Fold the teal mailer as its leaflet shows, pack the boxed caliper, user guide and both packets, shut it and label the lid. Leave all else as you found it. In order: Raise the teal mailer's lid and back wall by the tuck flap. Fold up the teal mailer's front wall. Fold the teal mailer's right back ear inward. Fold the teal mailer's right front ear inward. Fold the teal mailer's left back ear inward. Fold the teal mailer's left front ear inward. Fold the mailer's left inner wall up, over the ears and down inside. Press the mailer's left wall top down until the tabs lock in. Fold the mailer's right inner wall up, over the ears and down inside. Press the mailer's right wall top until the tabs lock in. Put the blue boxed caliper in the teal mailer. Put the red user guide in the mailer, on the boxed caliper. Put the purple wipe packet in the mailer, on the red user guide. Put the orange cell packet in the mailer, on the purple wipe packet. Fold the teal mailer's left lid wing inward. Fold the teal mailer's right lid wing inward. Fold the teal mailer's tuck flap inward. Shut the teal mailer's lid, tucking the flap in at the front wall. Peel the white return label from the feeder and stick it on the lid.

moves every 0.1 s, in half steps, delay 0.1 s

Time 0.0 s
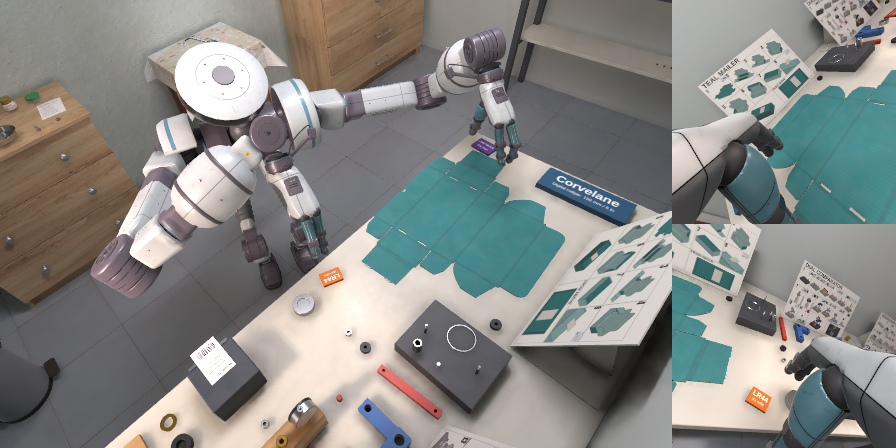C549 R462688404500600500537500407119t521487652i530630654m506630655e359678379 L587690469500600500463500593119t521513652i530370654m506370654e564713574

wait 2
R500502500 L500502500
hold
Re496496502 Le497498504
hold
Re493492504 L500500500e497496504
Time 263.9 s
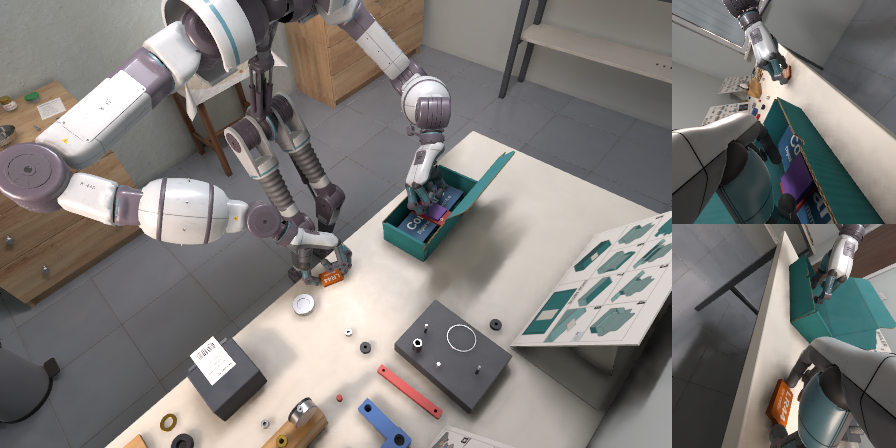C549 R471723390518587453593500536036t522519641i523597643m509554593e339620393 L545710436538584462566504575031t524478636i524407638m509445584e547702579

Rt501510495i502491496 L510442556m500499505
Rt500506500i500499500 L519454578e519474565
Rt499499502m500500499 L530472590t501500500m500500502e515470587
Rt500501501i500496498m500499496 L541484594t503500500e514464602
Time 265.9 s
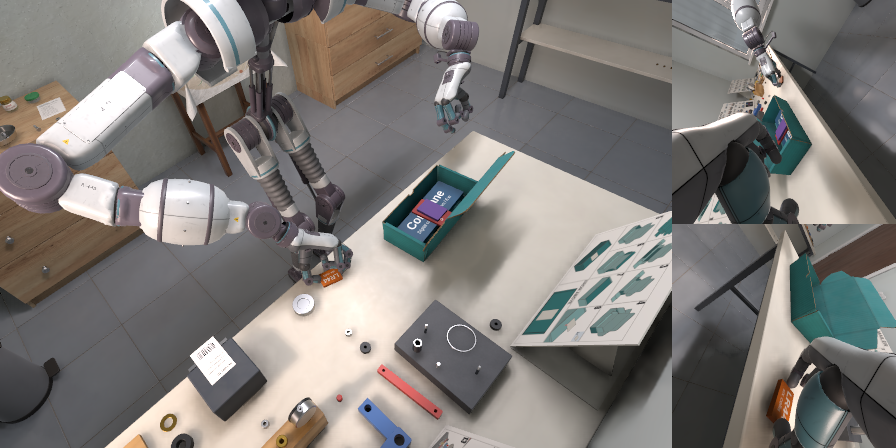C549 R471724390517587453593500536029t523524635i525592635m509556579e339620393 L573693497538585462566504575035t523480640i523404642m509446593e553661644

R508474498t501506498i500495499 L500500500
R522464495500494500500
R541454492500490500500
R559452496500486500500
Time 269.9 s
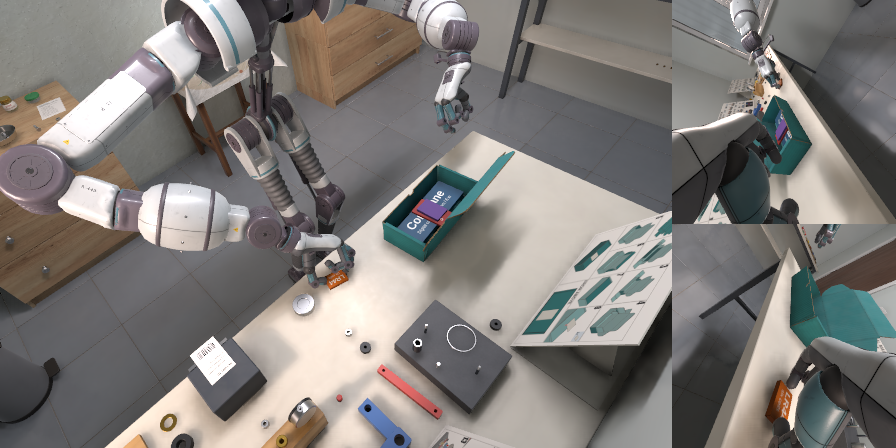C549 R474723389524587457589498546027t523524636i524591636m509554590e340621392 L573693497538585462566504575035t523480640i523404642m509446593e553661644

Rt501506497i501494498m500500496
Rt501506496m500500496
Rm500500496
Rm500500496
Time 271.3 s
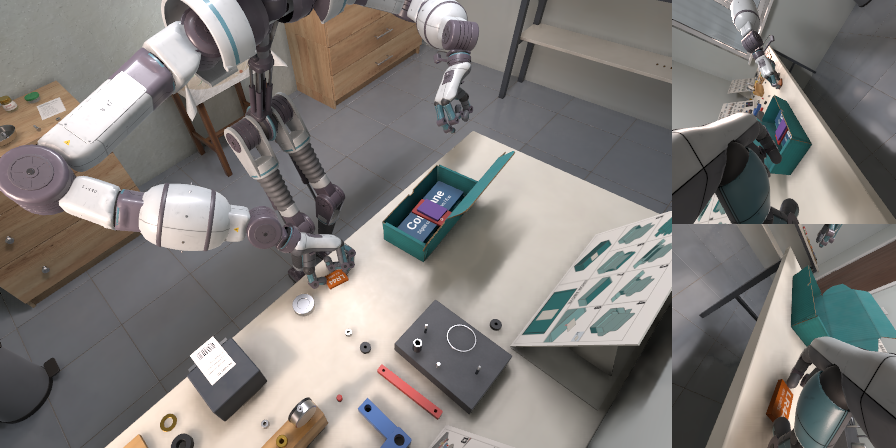C549 R474723389524586456589498546028t524525634i524592636m509555579e340621392 L573693497538585462566504575035t523480640i523404642m509446593e553661644

hold
R502504499
R502502499
R502500499
R500498500
hold
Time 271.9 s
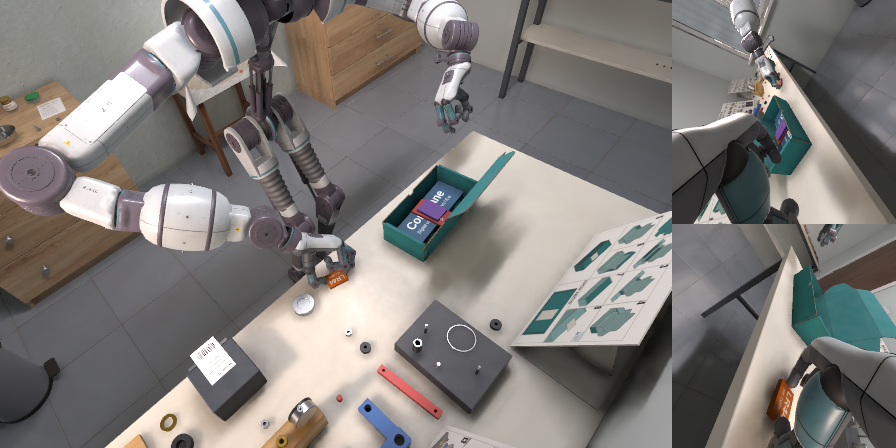C549 R474723389523587456589499546028t524525634i524592636m509555579e340621392 L573693497538585462566504575035t523480640i523404642m509446593e553661644

hold
R502496499
R502494499
R500492500
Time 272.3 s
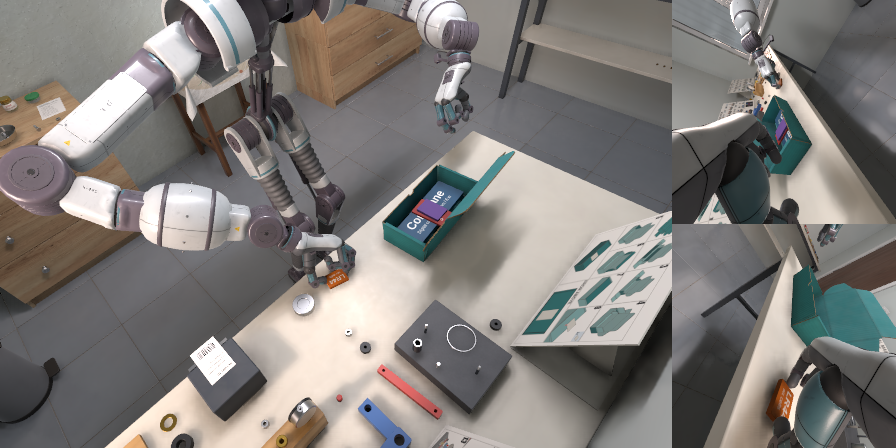C549 R475723389523587456589500546028t524525634i524592636m509555579e340621392 L573693497538585462566504575035t523480640i523404642m509446593e553661644

R498490501
R498488501
R497490499
hold
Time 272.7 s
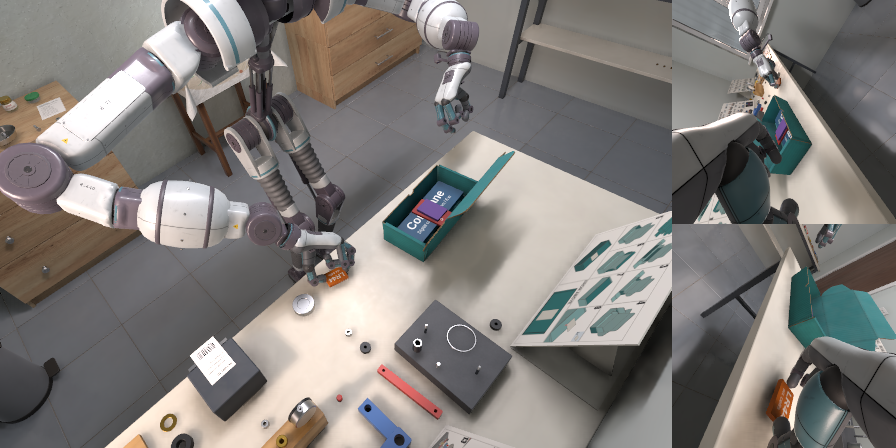C549 R474720389523587456589500546028t524525634i524592636m509555579e339620392 L573693497538585462566504575035t523480640i523404642m509446593e553661644

R500498500
R500500500
hold
R502498499
R509484500
R522468499500496500500
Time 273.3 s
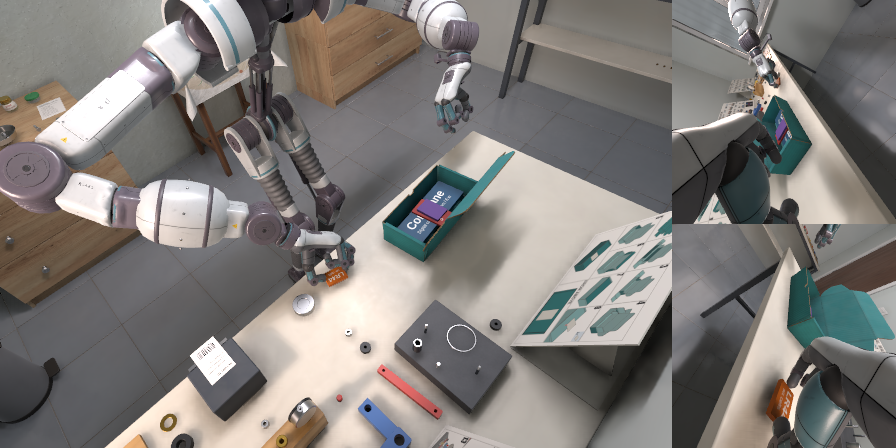C549 R474720389523587456589500546028t524525634i524592636m509555579e339619392 L573693497538585462566504575035t523480640i523404642m509446593e553661644

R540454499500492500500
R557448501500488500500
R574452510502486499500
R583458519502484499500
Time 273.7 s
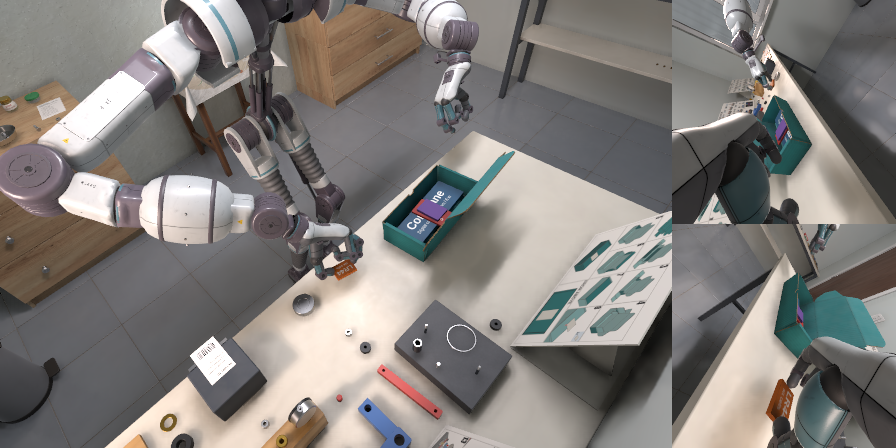C549 R482711389526586457586500551028t524525634i524592636m509555579e342621390 L573693497538585462566504575035t523480640i523404642m509446593e553661644

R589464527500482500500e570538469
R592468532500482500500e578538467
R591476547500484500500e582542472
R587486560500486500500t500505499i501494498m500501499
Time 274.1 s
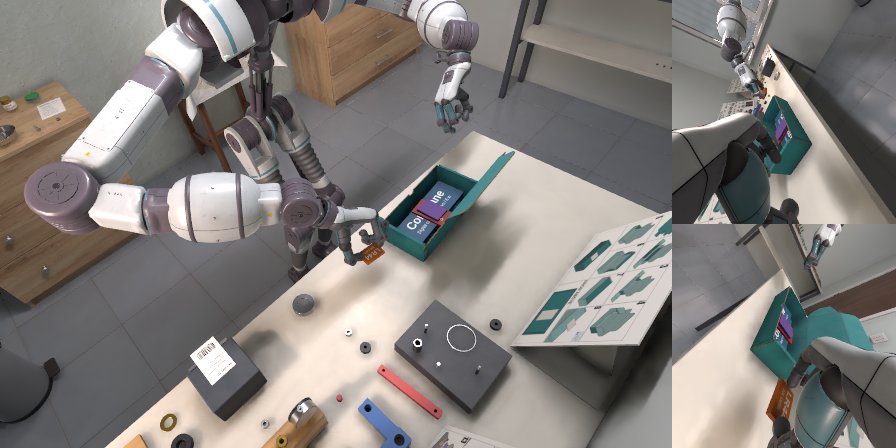C549 R501703394531587461579499561025t524526633i525590635m509555579e356629384 L573693497538585462566504575035t523480640i523404642m509446593e553661644

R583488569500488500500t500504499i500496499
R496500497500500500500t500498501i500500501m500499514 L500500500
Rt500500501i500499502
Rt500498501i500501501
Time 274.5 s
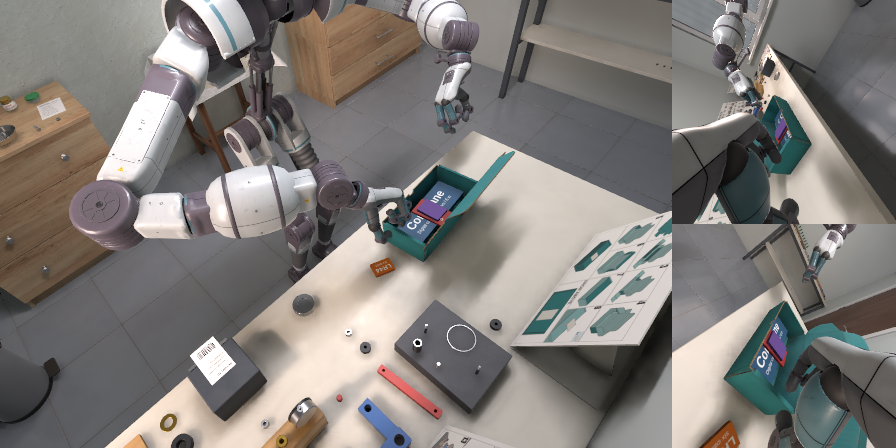C549 R514701403533587463575500566017t524532632i526584634m509555582e369636381 L574693497537585462566504575035t523480640i523404642m509446593e553661644

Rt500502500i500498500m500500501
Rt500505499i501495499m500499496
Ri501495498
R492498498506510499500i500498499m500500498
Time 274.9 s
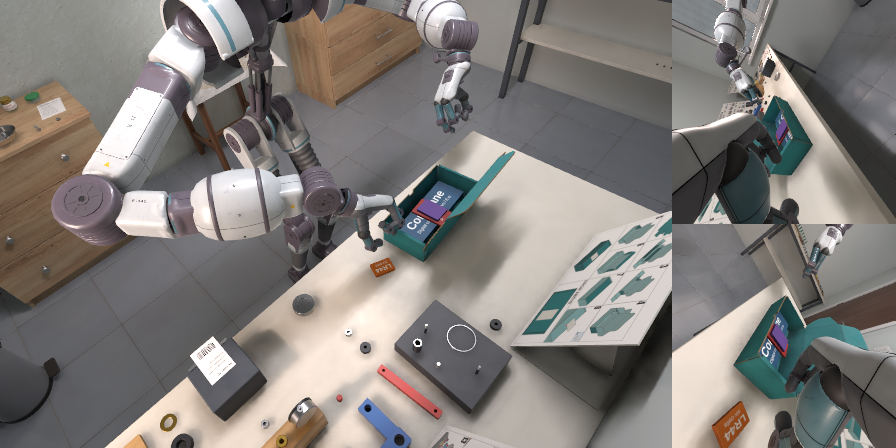C549 R510701400533587463576499565015t524532633i526582635m509554591e365634382 L573692497538585462566504575035t523480640i523404642m509446593e553661644

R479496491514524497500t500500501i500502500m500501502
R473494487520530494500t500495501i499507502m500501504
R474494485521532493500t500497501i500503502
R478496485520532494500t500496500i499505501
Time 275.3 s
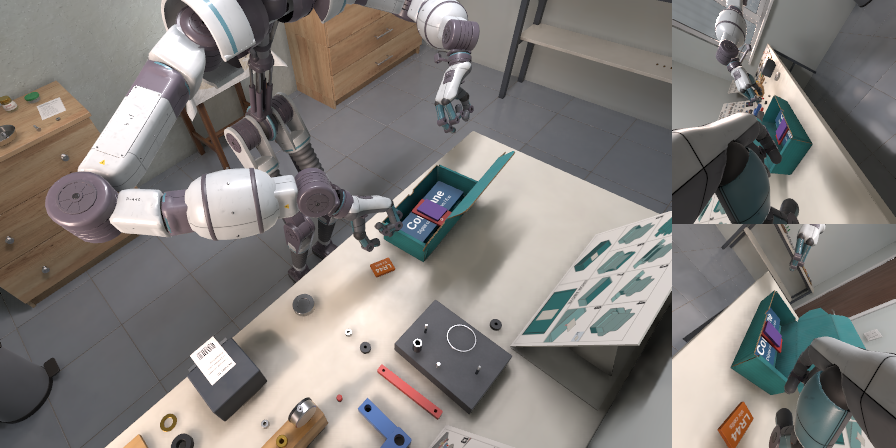C549 R507700399530589466584492554014t524534633i526582634m509554591e361633383 L573692497538585462566504575035t523480640i523404642m509446593e553661644

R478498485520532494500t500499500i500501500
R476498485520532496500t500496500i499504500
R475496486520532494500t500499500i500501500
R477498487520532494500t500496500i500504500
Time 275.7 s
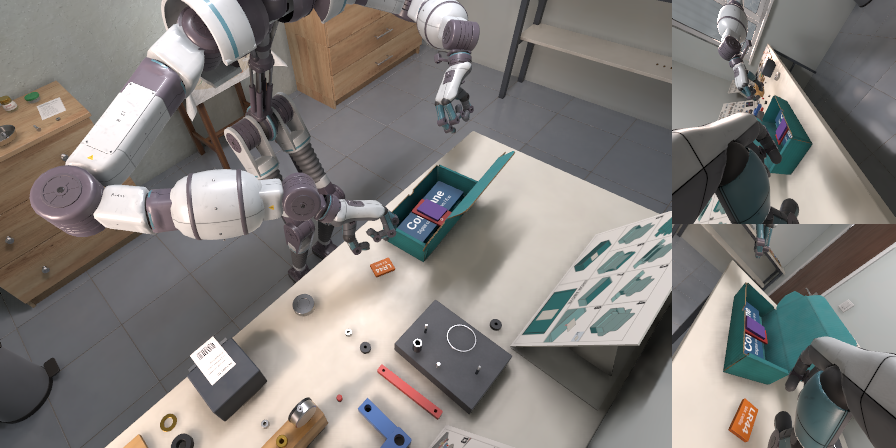C549 R502700396526593474594482530019t524530633i525586635m509554592e354630386 L573693497538585462566504575035t523480640i523404642m509446593e553661644

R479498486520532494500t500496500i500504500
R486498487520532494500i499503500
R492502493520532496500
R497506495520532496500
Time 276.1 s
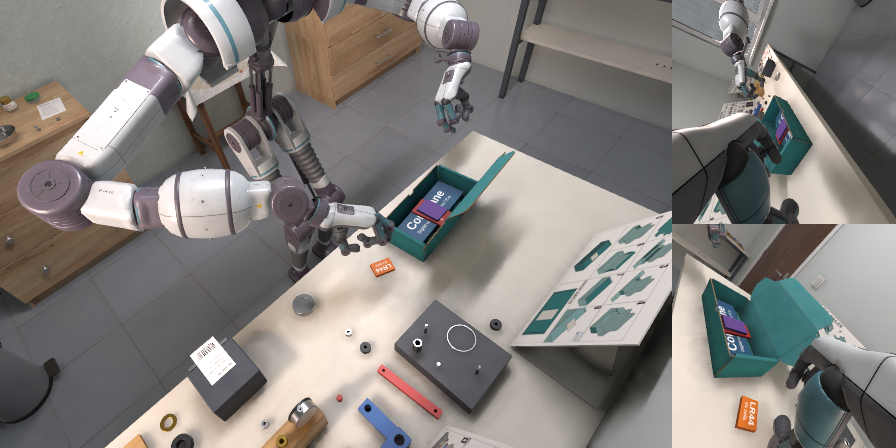C549 R498699393525595482597476504026t524526633i525591635m509554592e348629388 L573692497538585462566504575035t523480640i523404642m509446593e553661644

R500506496520532494500
R501506497520532494500e501508502
R500506500520532494500
R502506499520532496500
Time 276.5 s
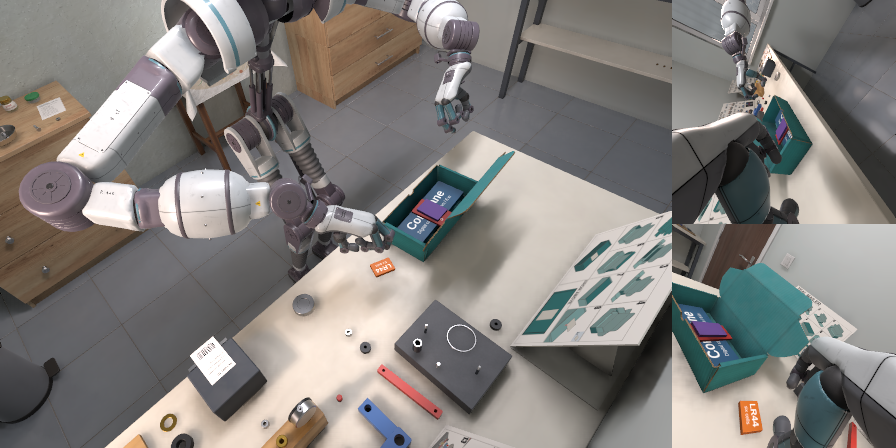C549 R497700393525596491594474476026t524526633i525591635m509554592e347631389 L573692497538585462566504575035t523480640i523404642m509446593e553661644

R503508501520532496500
R502508499520532494500
R500508500520534494500
R499508498519534497500
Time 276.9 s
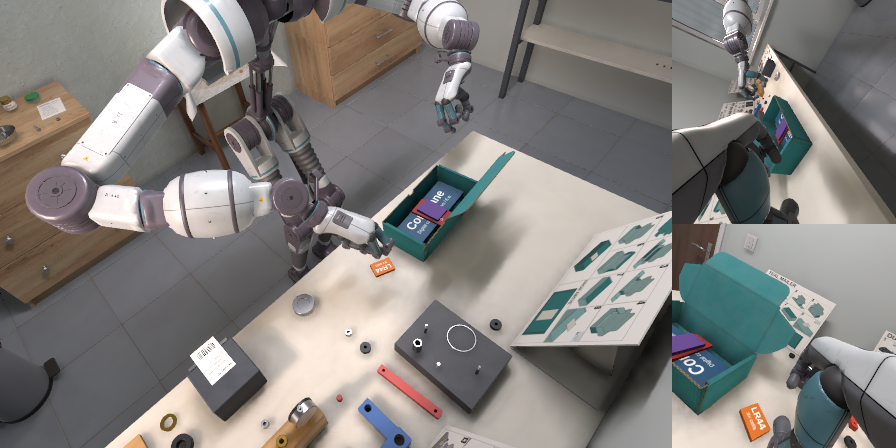C549 R498702393528596500584476451026t524526633i525591635m509554592e348634390 L573692497538585462566504575035t523480640i523404642m509446593e553661644

R502508499519532497500
R504508498520532494500
R502508499520532494500 L500500500
R502510499519532497500
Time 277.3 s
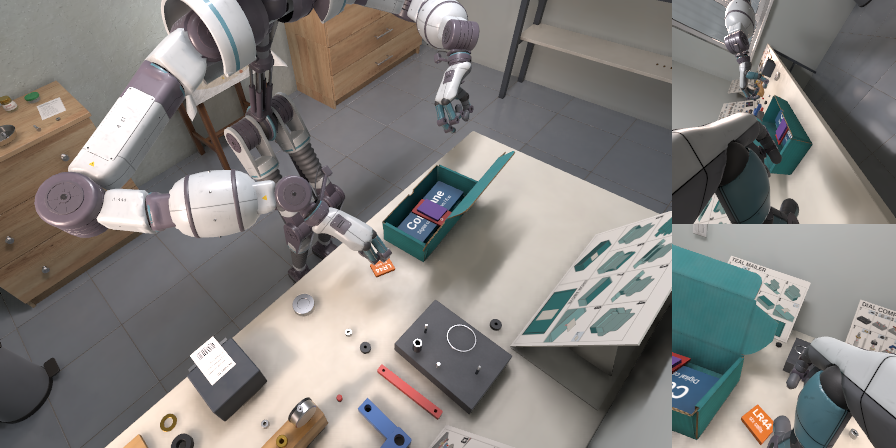C549 R498703393532594508568483429026t524526633i525591635m509554592e349639391 L573692497538585462566504575035t523480640i523404642m509446593e553661644

R503514501519530497500
R509526504518528495500
R517540507516526496500e523546506
R521552509514524497500
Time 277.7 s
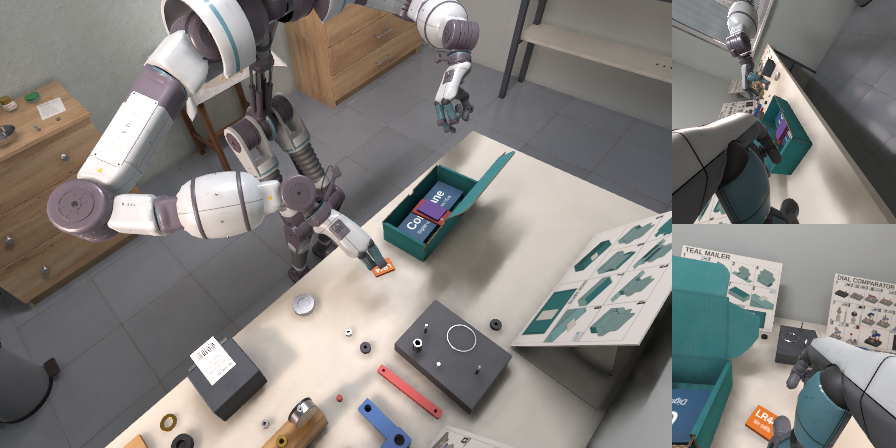C549 R499707394538592513549492413026t524526633i525591635m509554592e351646392 L573692497538585462566504575035t523480640i523404642m509446593e553661644

R525552509514524497500
R518542508510516497500
hold
hold
